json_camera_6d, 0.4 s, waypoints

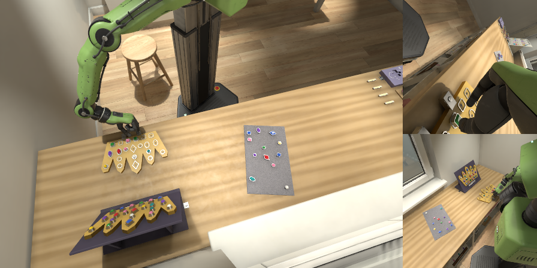R -312 -6 914, 20 73 65, 92 -36 12, 11, tips 15 29 124, 15 66 126, 7 44 69, -10 41 63. Base. Camera 882, 0 -42 -91
{"arm": {"position": [-0.312, -0.006, 0.914], "rotation": [-0.324, -0.575, 0.751, 0.924, -0.364, 0.120], "gripper": 0.011, "thumb": [0.015, 0.029, 0.124], "index": [0.015, 0.066, 0.126], "middle": [0.007, 0.044, 0.069], "ring": [-0.010, 0.041, 0.063]}, "base": [0.000, 0.000, 0.000]}

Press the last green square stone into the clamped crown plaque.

{"arm": {"position": [-0.311, 0.002, 0.917], "rotation": [-0.307, -0.552, 0.775, 0.929, -0.349, 0.120], "gripper": 0.012, "thumb": [0.015, 0.029, 0.124], "index": [0.015, 0.065, 0.126], "middle": [0.006, 0.044, 0.072], "ring": [-0.010, 0.041, 0.065]}, "base": [0.000, 0.000, 0.000]}
